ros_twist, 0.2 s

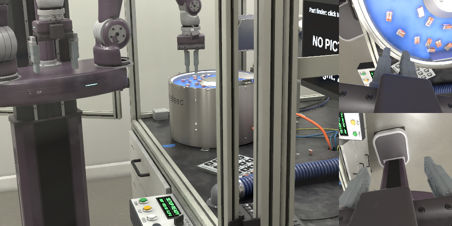R 336 -93 402, 0 0 -100, 0 -100 0, 94. L 90 475 285, 1 0 -100, 54 84 1, 19. Base. Camera 1789 -535 673, -85 46 -27, 48 88 -4

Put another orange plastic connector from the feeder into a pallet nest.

right_twist: {linear: {x: 0.000, y: 0.000, z: 0.000}, angular: {x: 0.00, y: 0.00, z: 0.00}}
right_gripper: {position: 0.094}
left_twist: {linear: {x: -0.188, y: 0.022, z: -0.063}, angular: {x: 0.00, y: -0.03, z: 0.06}}
left_gripper: {position: 0.019}
cmd_vel: {linear: {x: 0.000, y: 0.000}, angular: {z: 0.00}}
